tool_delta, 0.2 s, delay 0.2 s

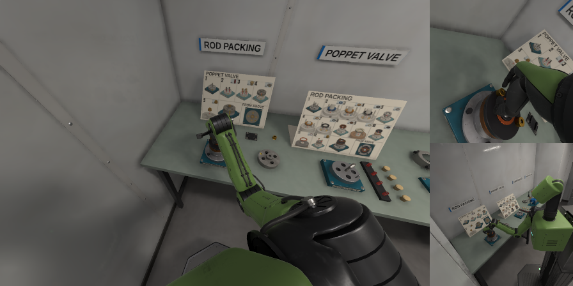R -12 524 494, 6 99 8, -28 -6 96, 15, tips 17 26 106, 17 68 108, 6 44 74, -10 40 66. Base. Head -26 49. Camera 629, 0 75 66, 100 0 0

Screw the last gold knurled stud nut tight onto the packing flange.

R501499500500500500493t501505500i501495500m500500500r500501499 B500500500
